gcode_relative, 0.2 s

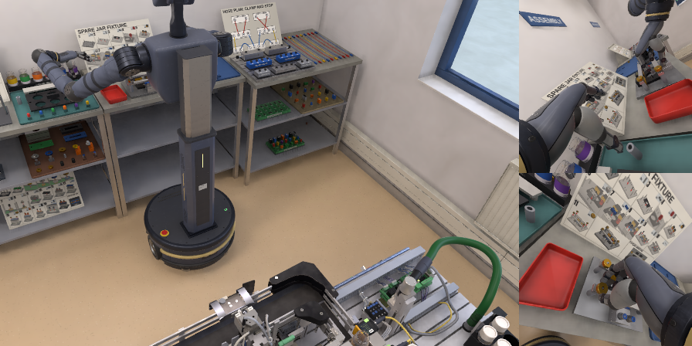R 457 117 90, 0 -1 -100, 99 -15 0, 9, tips 9 31 125, 20 64 126, 7 45 69, -10 42 62, -21 41 55. L 582 329 143, 15 -48 -86, -25 83 -50, 96, tips 15 12 123, 21 -106 124, 4 -106 125, -13 -107 122, -28 -104 102. Base. Camera -1597 701 1247, 61 -45 -65, -53 -84 8

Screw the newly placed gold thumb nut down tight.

T1 G91 G1 X0.0 Y0.0 Z0.0 A0.0 B0.0 C0.0 S0.0
T1 M100 (thumb) 2.4 -0.2 -1.3
T1 M100 (index) -1.7 0.5 0.0
